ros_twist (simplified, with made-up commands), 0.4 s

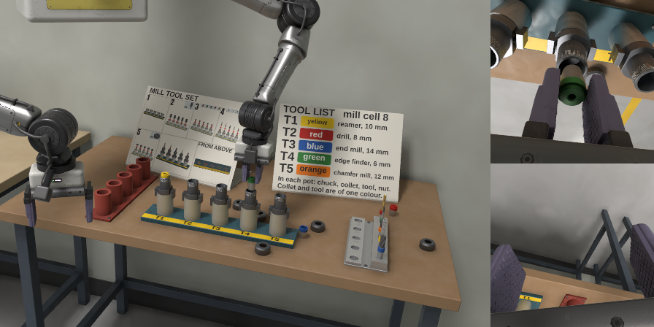R 481 -180 240, 1 0 -100, -25 -97 0, 94. L 333 352 172, 0 0 -100, 70 71 0, 24. Base. Camera 1420 -342 736, -79 49 -38, 50 86 6

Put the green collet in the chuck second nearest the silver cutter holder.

right_twist: {linear: {x: 0.000, y: 0.000, z: 0.000}, angular: {x: 0.00, y: 0.00, z: 0.00}}
right_gripper: {position: 0.094}
left_twist: {linear: {x: 0.001, y: -0.001, z: -0.060}, angular: {x: 0.00, y: 0.00, z: 0.00}}
left_gripper: {position: 0.015}
cmd_vel: {linear: {x: 0.000, y: 0.000}, angular: {z: 0.000}}
